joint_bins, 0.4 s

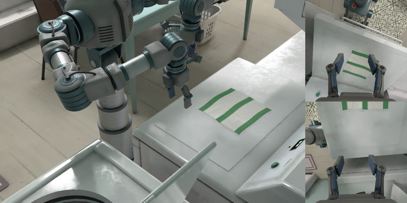R joints 92 31 -78 102 -86 95 -15, 472 -93 174, 1 12 -99, 100 -7 0, 63. L joints 99 38 -81 122 -75 95 -77, 364 78 202, -4 -4 -100, -30 95 -3, 64. Torso joints 386. Base. Camera 1154 -902 1018, -55 55 -63, 73 69 -3

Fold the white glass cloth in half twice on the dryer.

122 103 124 107 119 118 130 104 117 152 124 103 121 123 135 104 128 128 128 128
